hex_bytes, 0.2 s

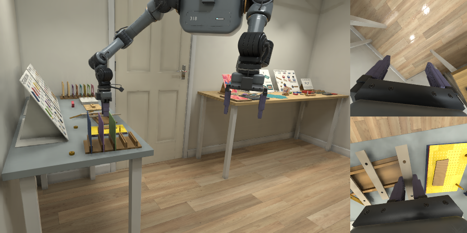R -356 338 1199, 2 100 -4, 51 -5 -86, 23. L 229 170 718, 0 100 0, 95 0 -31, 94. Base. Camera 397, 2 27 96, 100 -6 0

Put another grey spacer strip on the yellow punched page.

79EA587C079E7FA87EFFF800800800800800800000800800800
